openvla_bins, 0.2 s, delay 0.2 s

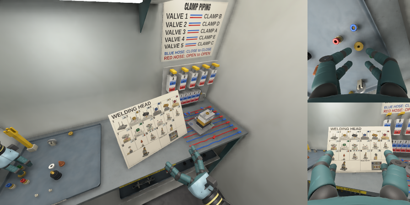R 113 229 444, -51 -59 63, 86 -32 40, 112, tips 19 -66 131, 19 66 131, -19 66 131, -19 -66 131. L -637 310 518, 0 78 62, -97 -16 19, 31, tips 19 23 131, 19 -24 131, -19 -24 131, -19 23 131. Base. Camera 1467, 0 -78 -62

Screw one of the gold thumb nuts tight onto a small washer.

128 128 128 128 128 128 255 128 128 128 128 128 128 128 128 128 128 128 128 128 129 129 128 128 128 69 128 128 128 128 128 128 128 128 128 128 128 128 128 128 128
